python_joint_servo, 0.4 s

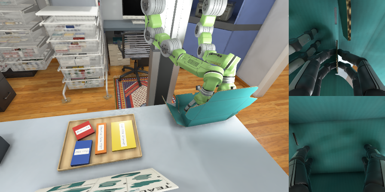R joints -23 12 58 23 37 -113 -31, 548 4 894, 1 0 -100, -2 100 0, 126, tips 18 -75 146, 18 75 146, -18 75 146, -18 -74 147. L joints -9 -16 60 66 27 -101 -49, 575 137 938, 43 1 -90, -2 100 0, 0, tips 18 7 146, 18 -6 147, -18 -4 143, -18 8 145. Torso joints 765. Base. Camera 1049 -426 1500, -74 16 -65, 17 98 5
right.servo_j([-0.406, 0.207, 1.013, 0.397, 0.643, -1.970, -0.544])
right.gripper.move(0.126)
right.move_thumb(0.018, -0.075, 0.146)
right.move_index(0.018, 0.075, 0.146)
right.move_middle(-0.018, 0.075, 0.146)
right.move_ring(-0.018, -0.074, 0.147)
left.servo_j([-0.157, -0.281, 1.042, 1.149, 0.476, -1.771, -0.858])
left.gripper.move(0.000)
left.move_thumb(0.018, 0.007, 0.146)
left.move_index(0.018, -0.006, 0.147)
left.move_middle(-0.018, -0.004, 0.143)
left.move_ring(-0.018, 0.008, 0.145)
torso.move(0.765)
base.move(0.000, 0.000, 0.000)

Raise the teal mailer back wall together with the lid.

right.servo_j([-0.402, 0.219, 0.963, 0.393, 0.623, -1.924, -0.556])
right.gripper.move(0.119)
right.move_thumb(0.017, -0.061, 0.150)
right.move_index(0.018, 0.061, 0.151)
right.move_middle(-0.018, 0.067, 0.149)
right.move_ring(-0.018, -0.068, 0.149)
left.servo_j([-0.155, -0.259, 1.015, 1.097, 0.493, -1.783, -0.858])
left.move_thumb(0.018, -0.017, 0.131)
left.move_index(0.018, 0.029, 0.122)
left.move_middle(-0.018, 0.028, 0.123)
left.move_ring(-0.018, -0.029, 0.122)
torso.move(0.763)
